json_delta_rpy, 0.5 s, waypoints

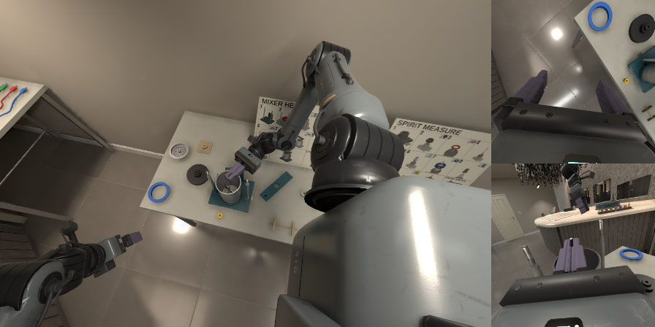R 289 -299 214, 50 86 6, 86 -50 0, 4. L 540 -7 239, 15 -23 -96, -75 -66 4, 94. Camera 174 -61 850, 10 -43 -90, -97 -22 0

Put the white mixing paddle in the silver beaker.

{"right": {"position": {"x": 0.0, "y": 0.0, "z": -1.0}, "rotation": {"roll": -0.1, "pitch": 0.1, "yaw": 0.0}, "grip": 0.26}, "left": {"position": {"x": -0.1, "y": 0.1, "z": -0.1}}}
